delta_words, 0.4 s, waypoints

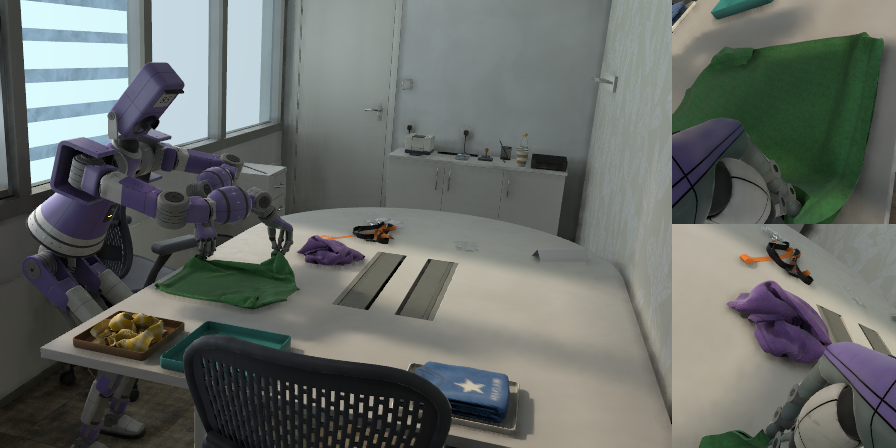R -159 691 2214, 1 100 0, 71 -1 70, 0, tips 15 40 125, 22 52 126, 3 50 126, -13 47 121. L -428 733 2243, -10 98 16, -50 -19 84, 0, tips 13 -59 118, 22 -49 125, 4 -41 121, -12 -47 121. Base. Camera 782, 1 26 97, 100 -6 0

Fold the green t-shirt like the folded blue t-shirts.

R left 11 up 25 near 38 cw 1t502525490i498486494m502492495r500501501 L left 4 up 8 near 15 tipaway 1 cw 1 tipleft 1t508474481i497524486m501505498r500500500
